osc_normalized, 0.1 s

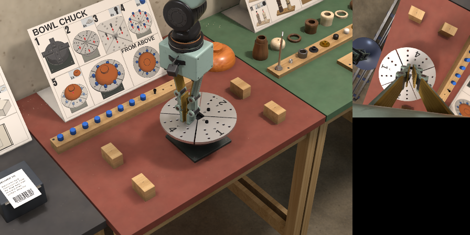R 570 383 120, 0 -1 -100, 90 43 0, 8. Camera -531 977 1192, 67 -34 -65, -47 -88 -3

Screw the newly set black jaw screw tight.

[0.000, 0.000, 0.000, -0.002, 0.001, -0.243, 0.91]
